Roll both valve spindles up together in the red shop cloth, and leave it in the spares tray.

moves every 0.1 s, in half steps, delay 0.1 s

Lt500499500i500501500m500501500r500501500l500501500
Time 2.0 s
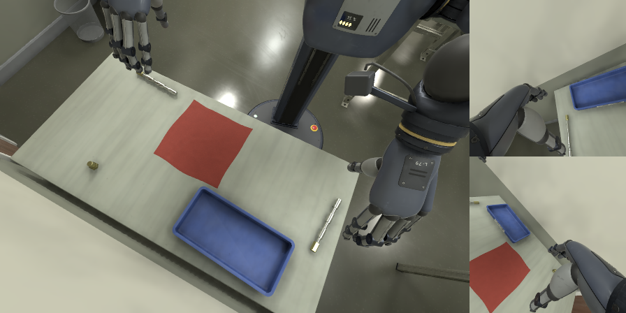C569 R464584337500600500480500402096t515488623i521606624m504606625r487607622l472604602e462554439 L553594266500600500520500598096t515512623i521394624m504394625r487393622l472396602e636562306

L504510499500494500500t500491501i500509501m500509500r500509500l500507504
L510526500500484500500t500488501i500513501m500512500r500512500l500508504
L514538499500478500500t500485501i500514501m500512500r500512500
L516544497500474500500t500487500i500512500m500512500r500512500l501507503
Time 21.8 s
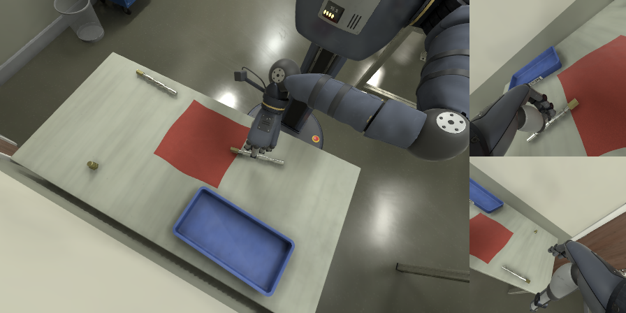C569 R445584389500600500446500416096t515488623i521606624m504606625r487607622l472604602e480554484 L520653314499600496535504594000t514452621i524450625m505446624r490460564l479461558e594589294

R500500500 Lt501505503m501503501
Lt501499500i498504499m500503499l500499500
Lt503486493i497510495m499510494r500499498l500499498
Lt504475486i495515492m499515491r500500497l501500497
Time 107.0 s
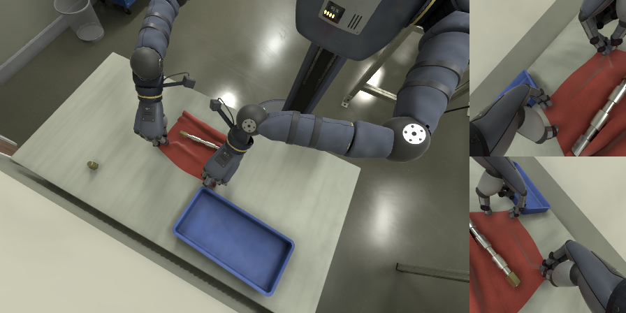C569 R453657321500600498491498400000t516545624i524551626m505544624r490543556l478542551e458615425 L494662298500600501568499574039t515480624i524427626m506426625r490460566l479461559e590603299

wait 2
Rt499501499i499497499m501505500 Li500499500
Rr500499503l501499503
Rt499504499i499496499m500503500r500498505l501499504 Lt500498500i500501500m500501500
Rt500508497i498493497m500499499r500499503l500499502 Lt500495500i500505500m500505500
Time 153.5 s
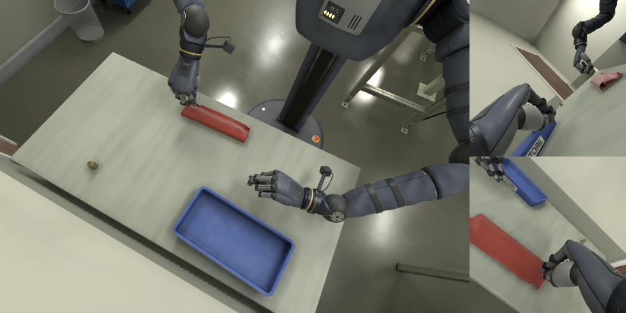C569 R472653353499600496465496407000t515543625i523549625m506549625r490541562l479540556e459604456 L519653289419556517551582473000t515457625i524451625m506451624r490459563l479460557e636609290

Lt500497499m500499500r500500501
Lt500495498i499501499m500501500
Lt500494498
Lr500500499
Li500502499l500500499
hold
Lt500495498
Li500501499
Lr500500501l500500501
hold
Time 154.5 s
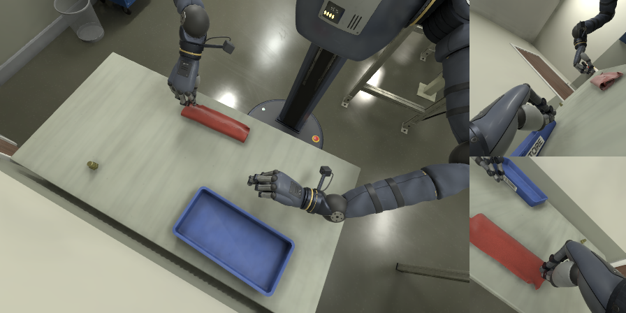C569 R472653353499600496465496407000t515543625i523549625m506549625r490541562l479540556e459604456 L519653289419556517551582473000t515457625i524451625m506451625r490459563l479460557e636609290

hold
Lt500495499
hold
Li499500500
Lt500497499m500499500
Lr500500501l500500501
Lt500495498m500501499
Lt500494498i500502499r499500500l501500500
Lt500493498m500502499r500500498l501500499
Li499503499l500500498
Lt500495498i499501499
Lm500501500
Lt500494498
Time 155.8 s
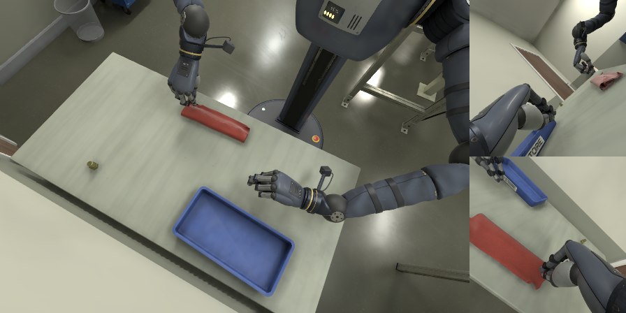C569 R472653353499600496465496407000t515543624i523549625m506549625r490541562l479540556e459604456 L519653289419556517551582473000t515457625i523451625m506451625r490459562l478460556e636609290

Lt501493498i499502499m500502499
Lr500500499
Lt501494498i500501499m500501499
hold
Lr500500501
hold
hold
hold
hold
Lr500500499
hold
hold
hold
hold
hold
hold
hold
hold
hold
Rr500500499
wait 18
Rt505497500i500503501m499503500r500499502l501500502
Rr500500503
Rt504489502r499500503l500500502
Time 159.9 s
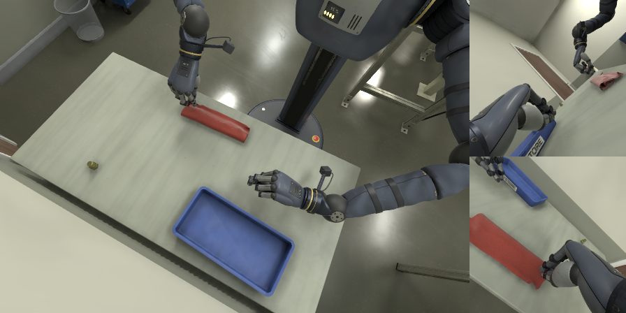C569 R472653353499600496465496407000t516542624i523551626m505550625r490540563l479540557e459604456 L519653289419556517551582473000t515457624i524451625m506451624r490459562l478460556e636609290

Rt503487503i500503501m500505503r499500503l500500502
Rt503487502m500505502r499500503l500500502
Rt503487501m500505502r499500503l500500502
Rt503487501i499502501m500505502r499500503l500500502
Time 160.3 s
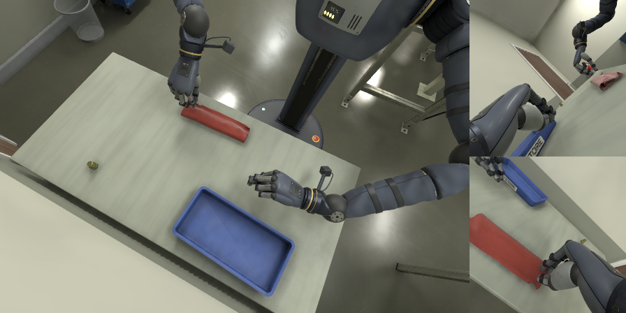C569 R472653353499600496465496407013t521527627i523555627m505556627r489541567l479540560e459604456 L519653289419556517551582473000t515457624i524451625m506451624r490459562l478460556e636609290

Rt502487500i499503500m500505502r499500503l500500502
Rt502487500m500505502r500500503l500500502
Rt502487499m500506502r500501503l500500502
Rt502487499i499505501m500506502r500501503l500500502
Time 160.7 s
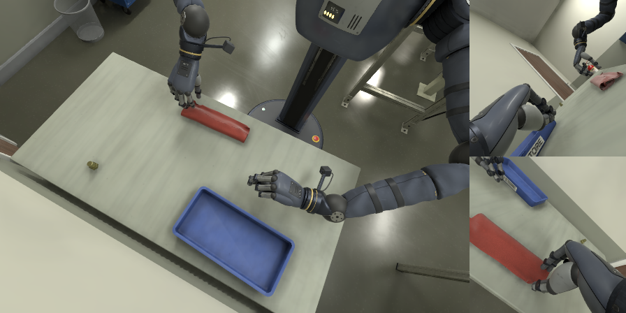C569 R472653353499600496465496407034t524511628i522557627m505562630r488540570l478539563e459604456 L519653289419556517551582473000t515457624i524451625m506451624r490459562l478460556e636609290

Rt502487498i499506501m500506501r500501503l500500502
Rt503487497i499506501m500506501r500501503l500501502
Rt504487496i499505501m500506501r500501503l500501502
Rt503487496i499506501m500506501r500501503l500501502
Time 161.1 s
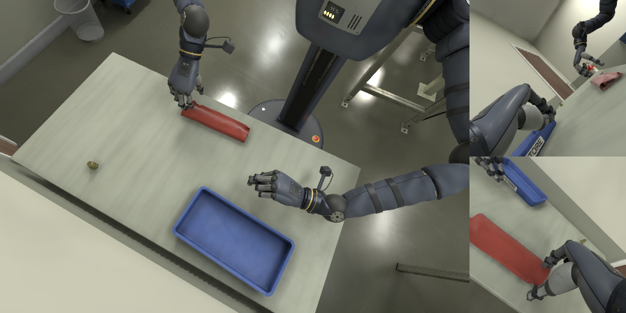C569 R472653353499600496465496407058t527495625i521564628m505570631r488542574l477540565e459604456 L519653289419556517551582473000t515457624i524451625m506451624r490459562l478460556e636609290

Rt502487496m500506501r500501503l500501502
Rt503488495i500503500m500506501r500501503l500501502
Rt504489495i500502500m500506501r500501503l500501502
Rt504491495i500503500m500506501r500501503l500501502
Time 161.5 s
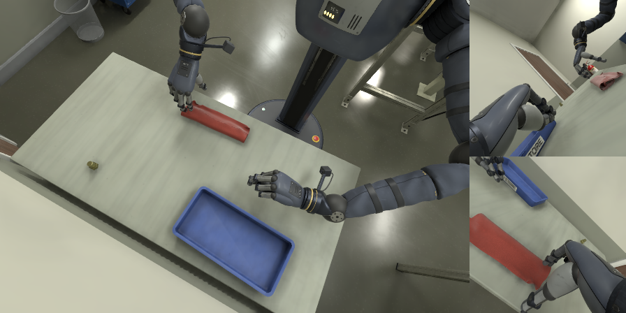C569 R472653353499600496465496407080t531479619i521569629m505578633r488543578l477541568e459604456 L519653289419556517551582473000t515457624i524451625m506451624r490459562l478460556e636609290

Rt503495497i501504500m500506500r500501503l500501502
Rt504495497i501504500m500506500r500501503l500501502
Rt504495496i500505500m500506500r500502503l500501502
Rt504495496i500506500m500506500r500502503l500501502
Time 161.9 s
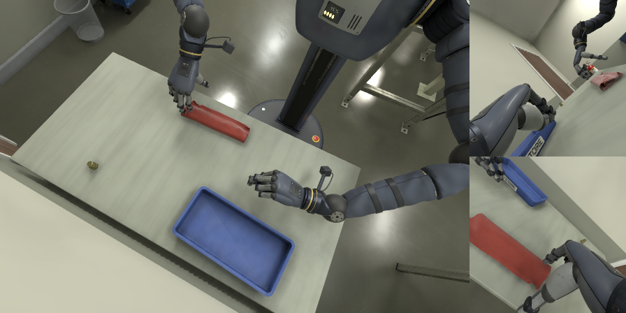C569 R472653353499600496465496407090t536474617i521574629m504586633r488544582l477542570e459604456 L519653289419556517551582473000t515457624i524451625m506451624r490459562l478460556e636609290

Rt503495497i500506500m500506500r500502503l500501502
Rt501498498i500506500m500506500r500502503l500501502
Rt502497498i500506500m500506500r500502503l500501502
Rt502497497i501505499m500506499r500502503l500501502
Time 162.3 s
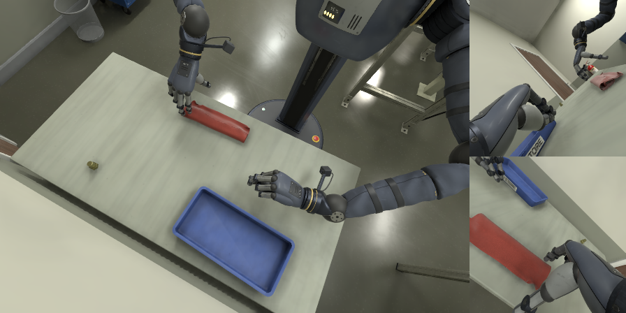C569 R472653353499600496465496407096t540471614i521581629m504594633r488547586l477544573e459604456 L519653289419556517551582473000t515457624i524451625m506451624r490459562l478460556e636609290

Rt501497498i501504499m500506499r500502503l500501502
Rt501497498i501505500m500506499r500502503l500501502
Ri500506500m500506499r500502503l500502502
Rt504499498i500505499m500506499r500502503l500502502
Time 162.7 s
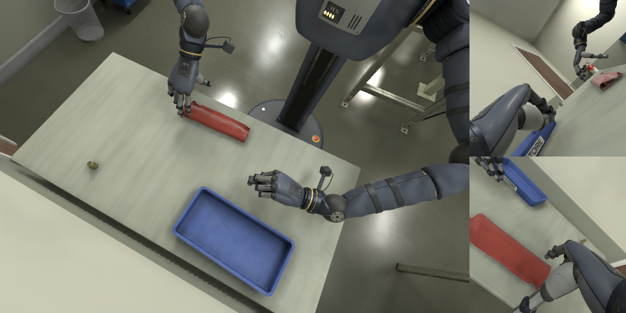C569 R472653353499600496465496407096t542469612i522589628m504601632r488549590l477545575e459604456 L519653289419556517551582473000t515457624i524451625m506451624r490459562l478460556e636609290

Rt505499498m500506499r500502503l500502502
Rm500506499r500503503l500501502
Rt503500499i500503499m500506498r500503503l499501502
Rt505500498i500503499m500506498r500503503l499501502
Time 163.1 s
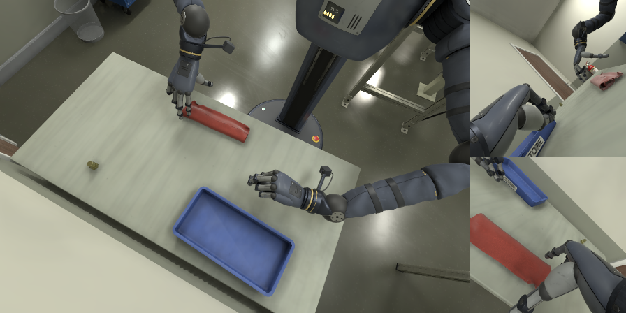C569 R472653353499600496465496407096t547469611i522588629m504609631r488552594l477547578e459604456 L519653289419556517551582473000t515457624i524451625m506451624r490459562l478460556e636609290

Ri500503499m500506498r500503503l499501502
Rt502500500i500503500m500506498r500503502l500502502
Rt502500500i500503500m500506498r500503502l500502502
Rm500506498r500503502l500502502
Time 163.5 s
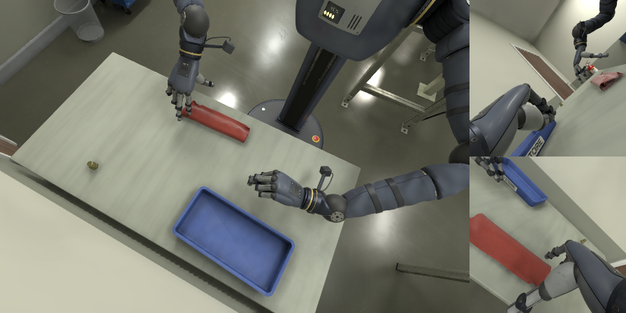C569 R472653353499600496465496407096t552472611i522588629m504617628r488556597l476549581e459604456 L519653289419556517551582473000t515457624i524451625m506451624r490459562l478460556e636609290

Rt503496497i500502500m500506498r500503502l501502502
Rt504496496m500506498r500503502l501502502
Rt504496496m500506497r500503502l501502502
Rt504497496i500502500m500505498r500503502l501503502
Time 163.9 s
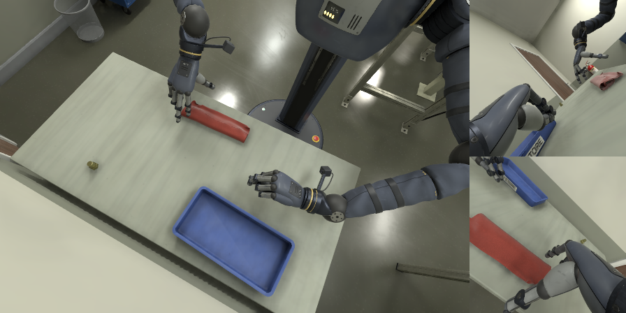C569 R472653353499600496465496407096t557474610i522591628m504625625r488560600l477551583e459604456 L519653289419556517551582473000t515457624i524451625m506451624r490459562l478460556e636609290

Rt505497495i500502499m500503498r500503502l501503502
Rt504497496i500502499m500503498r500504502l501503502 Li499502499
Rt501498498l500503502 Lt500493498
Rt501499499i501503500m500504498r499504502l500503502
